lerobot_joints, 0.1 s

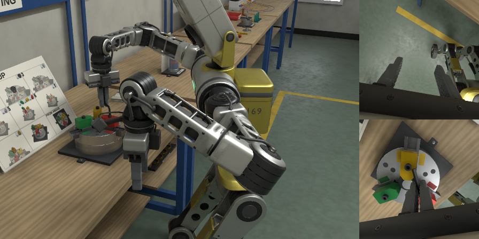R joints 105 39 -93 105 -77 93 -52, 419 -140 161, 0 0 -100, -88 -47 0, 5. L joints 84 99 -53 121 108 -115 19, 260 420 222, 0 0 -100, -13 -99 0, 62. Torso joints 394. Base. Camera 210 1190 725, -4 -90 -43, -100 4 2
{"right_j1.pos": 104.8, "right_j2.pos": 39.3, "right_j3.pos": -92.8, "right_j4.pos": 105.3, "right_j5.pos": -77.0, "right_j6.pos": 93.3, "right_j7.pos": -51.9, "right_grip.pos": 4, "left_j1.pos": 83.7, "left_j2.pos": 99.1, "left_j3.pos": -53.3, "left_j4.pos": 121.5, "left_j5.pos": 107.9, "left_j6.pos": -115.0, "left_j7.pos": 19.0, "left_grip.pos": 56, "t1.pos": 393.6, "forward.pos": 0.0, "left.pos": 0.0, "turn_left.pos": 0.0}

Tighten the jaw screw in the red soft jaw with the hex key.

{"right_j1.pos": 105.0, "right_j2.pos": 40.0, "right_j3.pos": -92.9, "right_j4.pos": 106.5, "right_j5.pos": -76.9, "right_j6.pos": 93.1, "right_j7.pos": -46.9, "right_grip.pos": 0, "left_j1.pos": 83.7, "left_j2.pos": 99.1, "left_j3.pos": -53.3, "left_j4.pos": 121.4, "left_j5.pos": 107.9, "left_j6.pos": -115.0, "left_j7.pos": 18.9, "left_grip.pos": 56, "t1.pos": 393.6, "forward.pos": 0.0, "left.pos": 0.0, "turn_left.pos": 0.0}
